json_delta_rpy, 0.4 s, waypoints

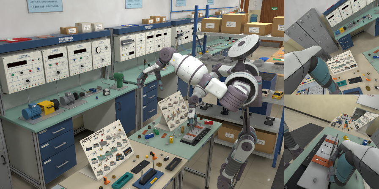R 385 -154 47, -27 3 -96, 23 97 -3, 11, tips 24 35 134, 26 77 136, 9 55 79. L 530 598 644, 0 0 -100, -100 0 0, 119, tips 21 14 152, 30 -130 154, 6 -130 154. Base. Camera -56 2101 1169, 37 -86 -34, -92 -40 0

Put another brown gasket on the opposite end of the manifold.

{"right": {"position": {"x": -0.3, "y": 0.1, "z": -8.6}, "grip": 0.00, "thumb": {"thumb_x": 0.4, "thumb_y": 7.5, "thumb_z": -2.9}, "index": {"index_x": 1.0, "index_y": -6.2, "index_z": -3.0}, "middle": {"middle_x": 0.0, "middle_y": 0.0, "middle_z": -0.1}}, "left": {"position": {"x": -0.1, "y": 0.0, "z": -0.1}}, "base": {"forward": -0.1, "left": -0.2, "turn_left": 0.0}}
